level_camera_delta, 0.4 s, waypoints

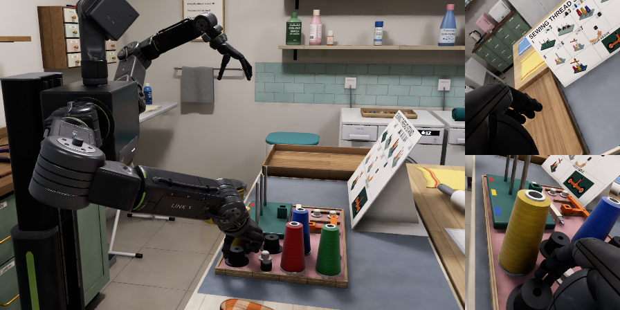R 10 460 940, -24 92 30, 79 1 61, 42, tips 13 12 105, 20 66 105, 5 66 105, -8 34 56, -18 32 50. L 6 135 1582, 0 100 0, -100 0 3, 81, tips 13 10 103, 18 -89 104, 3 -90 105, -11 -90 102, -24 -88 86. Base. Camera 500, 0 25 97, 100 0 0

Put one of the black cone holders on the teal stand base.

R500503500500500500471t502531492i499483497m499483496r500500497l500500498 L500500500 B500500500
